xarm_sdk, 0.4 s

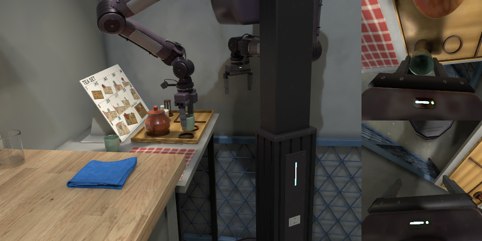R 422 -138 131, 0 0 -100, 0 100 0, 110. L 256 195 83, 0 0 -100, 68 -74 0, 58. Base. Camera -1028 701 515, 89 -33 -30, -37 -93 -7
right.set_servo_cartesian([421.8, -138.0, 131.3, -179.9, -0.1, -180.0])
right.set_gripper_position(850)
left.set_servo_cartesian([255.7, 194.5, 82.9, 179.8, 0.1, 42.6])
left.set_gripper_position(446)
base.move(0.0, 0.0, 0.0)

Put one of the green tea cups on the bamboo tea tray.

right.set_servo_cartesian([421.4, -137.5, 131.6, -179.9, -0.1, -180.0])
left.set_servo_cartesian([255.5, 190.3, 82.5, 179.9, 0.2, 42.1])
left.set_gripper_position(370)
base.move(0.1, 0.0, 0.0)
